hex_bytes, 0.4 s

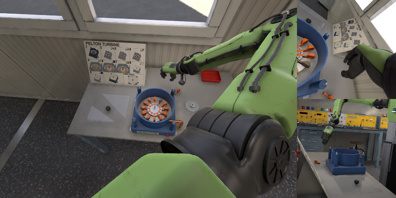R 116 570 516, 8 97 24, -81 -8 58, 28, tips 15 26 124, 23 69 125, 6 69 125, -10 40 66. Base. Head -37 57. Camera 772, 0 84 54, 100 0 0

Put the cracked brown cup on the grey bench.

9B482677582D83F7E6BFD8008327FA8007E17FA7FE7DE7F7800800800800800800800800
